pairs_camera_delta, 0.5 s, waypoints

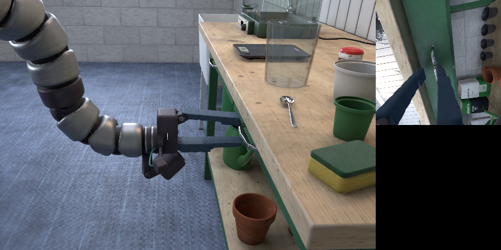R 112 33 807, 100 -1 6, -2 90 43, 40. Camera 412, 2 -91 -42

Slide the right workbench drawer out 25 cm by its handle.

position x=+26 y=-1 z=+1 rotation rx=+0.0 ry=-0.4 rz=-0.1
